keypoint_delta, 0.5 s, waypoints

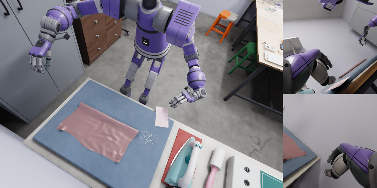R -415 571 506, -8 91 -41, -18 -42 -89, 22, tips 15 28 124, 21 65 125, 4 66 125, -12 66 122. L 277 692 427, -78 42 -47, 36 91 21, 30, tips 15 -25 124, 21 -69 126, 4 -69 125, -13 -70 121. Camera 1563, 11 81 57, 99 -13 0

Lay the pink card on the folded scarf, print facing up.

R500499500501503504499499496t500499500m500499500r500499500 L500551505496495497497485496t500501501i500501501m500500500r500500500
